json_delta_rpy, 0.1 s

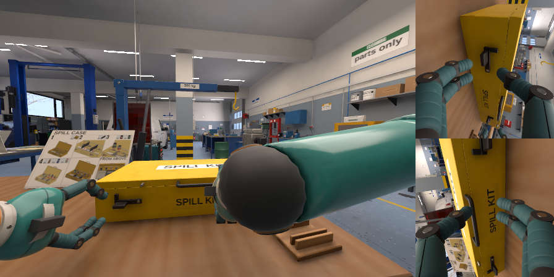R 524 -94 957, 89 -8 -44, -44 4 -90, 35, tips 0 -27 145, 12 26 147, -12 25 147. L 530 189 938, 90 -24 -37, 36 -10 93, 35, tips 0 26 145, 12 -26 147, -12 -25 146. Base. Head -8 3. Camera 198 -13 1111, 99 -14 -5, -14 -99 0

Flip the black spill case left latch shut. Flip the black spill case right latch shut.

{"right": {"position": {"x": 0.0, "y": -14.1, "z": -3.3}, "rotation": {"roll": -0.1, "pitch": -0.7, "yaw": -1.4}}}
